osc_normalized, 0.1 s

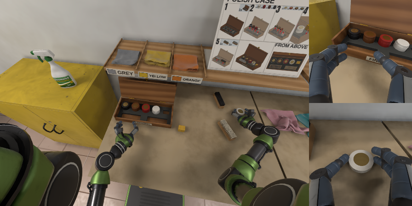R 645 -514 817, 91 -16 -39, -10 -98 15, 48, tips 0 -33 145, 12 31 147, -12 34 147. L 402 213 890, 92 21 -33, 22 -98 1, 56, tips 0 37 145, 12 -36 147, -12 -36 147. Base. Camera 103 10 1531, 59 9 -80, 14 -99 0

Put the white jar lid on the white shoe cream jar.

[-0.003, 0.001, 0.014, 0.000, 0.000, 0.000, 0.28, 0.000, 0.000, 0.000, 0.000, 0.000, 0.000, 0.000, 0.000, 0.000, 0.000, 0.000, 0.000, 0.000, 0.000, 0.000, 0.12, 0.000, 0.000, 0.000, 0.000, 0.000, 0.000, 0.000, 0.000, 0.000, 0.000, 0.000, 0.000]
